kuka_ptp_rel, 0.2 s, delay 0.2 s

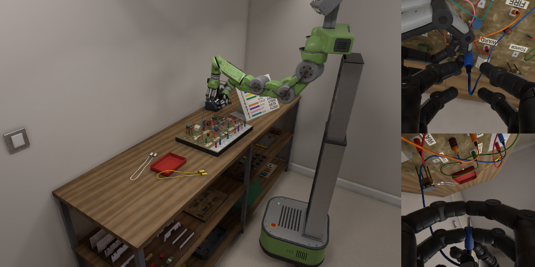R joints -2 22 22 57 95 -101 -115, 632 44 207, 15 89 -42, -90 30 31, 0, tips 18 -7 129, 18 4 129, -18 12 130, -18 -11 130. L joints -14 33 49 31 49 -131 -30, 662 47 259, 15 -5 -99, 5 100 -5, 26, tips 18 21 147, 18 -21 147, -18 -21 146, -18 21 146. Torso joints 826. Base. Camera 45 1688 921, 35 -81 -47, -92 -39 0

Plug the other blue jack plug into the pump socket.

R: PTP_REL {A1 -0.01, A2 -0.06, A3 0.04, A4 0.06, A5 0.00, A6 -0.01, A7 0.04}
L: PTP_REL {A1 -0.02, A2 0.30, A3 -0.44, A4 -0.06, A5 -0.23, A6 0.34, A7 -0.21}
L: GRIP(26.3)
